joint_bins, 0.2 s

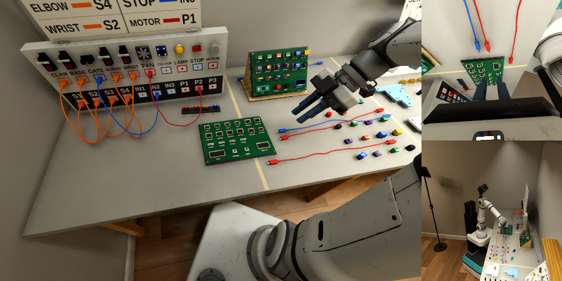R joints 7 3 114 27 87 -135, 396 58 130, -29 49 -82, -86 -51 0, 22. Torso joints 278. Base. Head 21 56. Camera -10 176 498, 52 20 -83, 36 -93 0

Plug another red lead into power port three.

135 151 116 125 133 107 51 128 128 128 128 128 128
